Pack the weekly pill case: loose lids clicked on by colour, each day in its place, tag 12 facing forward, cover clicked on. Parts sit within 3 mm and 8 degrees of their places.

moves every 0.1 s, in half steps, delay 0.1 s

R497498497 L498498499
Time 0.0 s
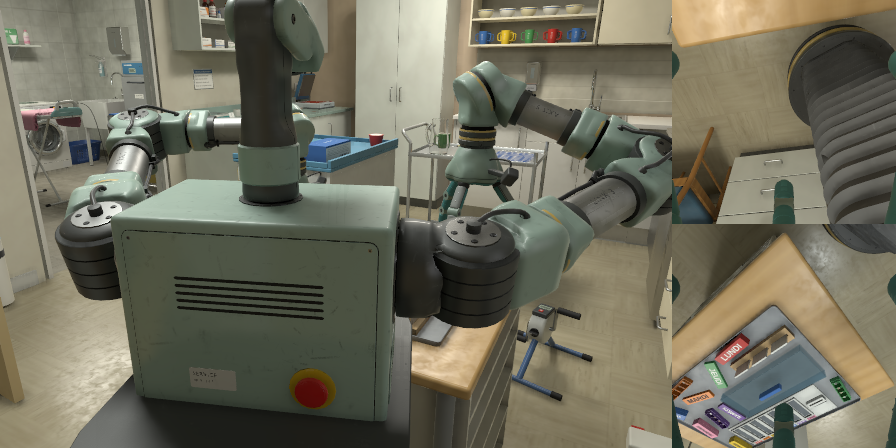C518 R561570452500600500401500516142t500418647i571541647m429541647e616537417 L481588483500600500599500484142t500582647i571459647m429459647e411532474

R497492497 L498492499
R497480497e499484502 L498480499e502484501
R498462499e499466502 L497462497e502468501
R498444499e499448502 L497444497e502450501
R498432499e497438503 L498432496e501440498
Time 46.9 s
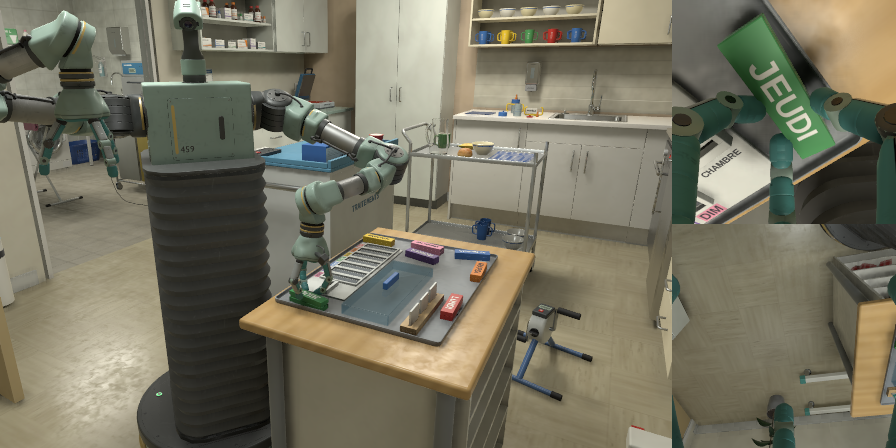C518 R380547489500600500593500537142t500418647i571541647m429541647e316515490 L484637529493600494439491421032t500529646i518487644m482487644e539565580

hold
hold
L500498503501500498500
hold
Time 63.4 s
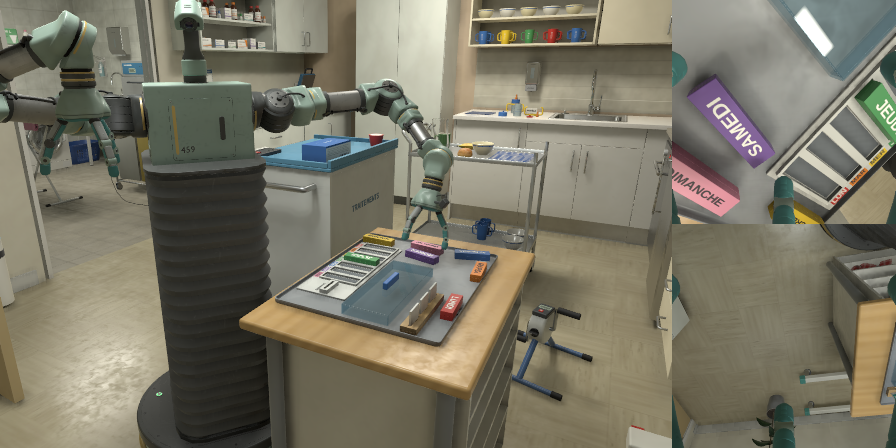C518 R381547489500600500593500537142t500418647i571541647m429541647e316515490 L565624590475593473437464431138t500577647i567461647m433461647e542525648

hold
hold
hold
hold
L490510512
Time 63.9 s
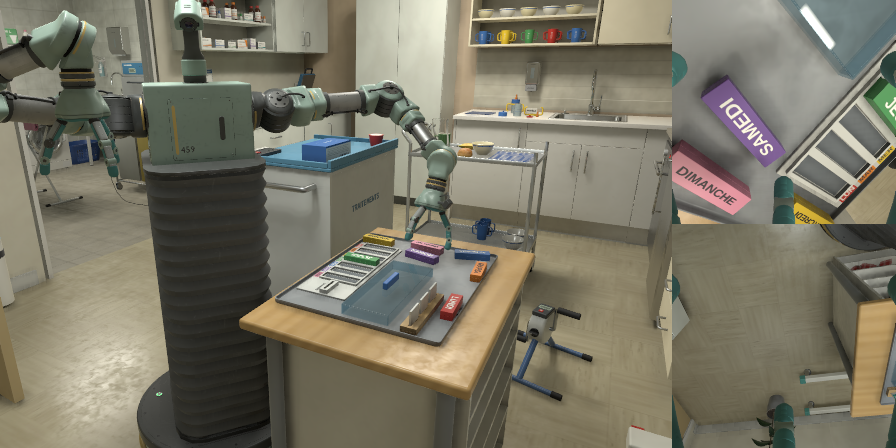C518 R381547489500600500593500537142t500418647i571541647m429541647e316515490 L567624591475593474436464432138t500577647i567461647m433461647e542526647

L481522520498502499500
L477534525
L479540519
L487542513
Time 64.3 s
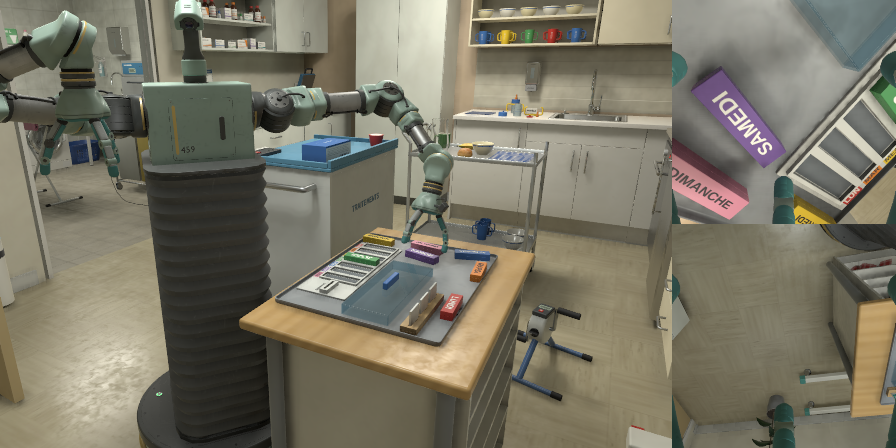C518 R381547489500600500593500537142t500418647i571541647m429541647e316515490 L564628593475593474436464432138t500577647i567461647m433461647e542526647

L493542505t500495500i497502500m503502500
L497532503t500489500i490506500m509506500
L497520500t500496501i496503502m504503502
L499508502t500501500i499501500m501501500
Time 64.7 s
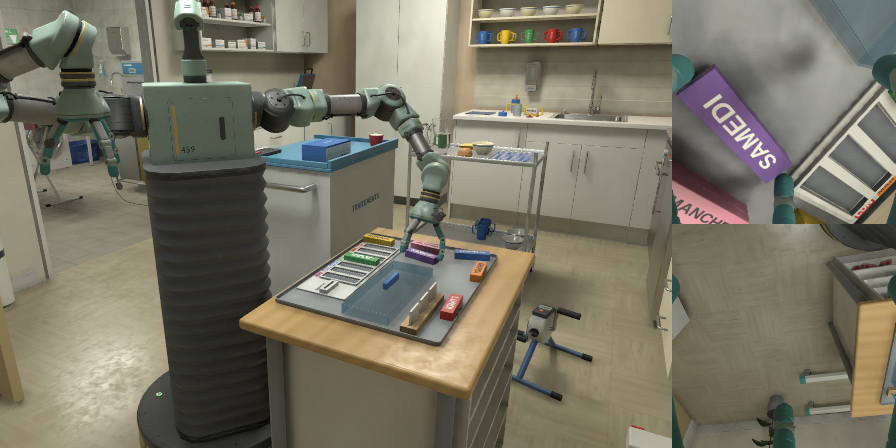C518 R381547489500600500593500537142t500418647i571541647m429541647e316515490 L563635594475593474435464433125t500570647i561465647m439465647e543529645

Lt500501499i497502499m503501499
Lt500499499i499501499m501501499
L497498500t500496499i498501499m502501499
Lt500497500
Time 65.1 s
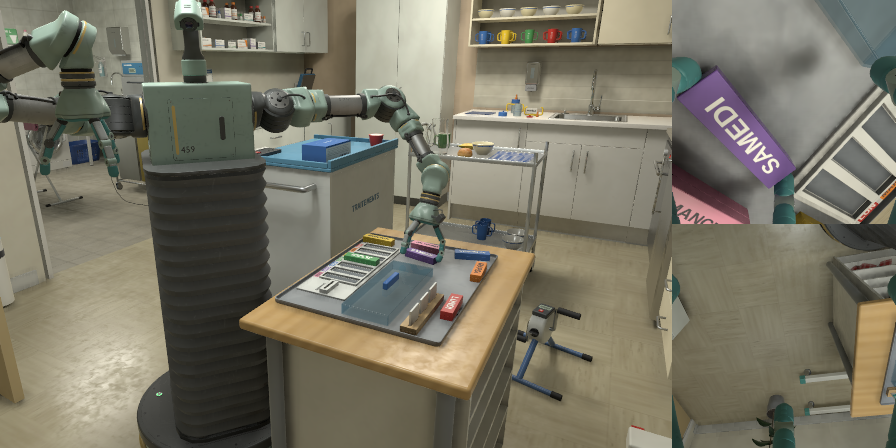C518 R381547489500600500593500537142t500418647i571541647m429541647e316515490 L563636594475593474435464433123t500570646i560466647m440466647e543530645

Lt500497501i494503501m505503501
Lt500494502i490506502m510506502
L497494500t500492502i486507502m513507502
L499484502t500493501
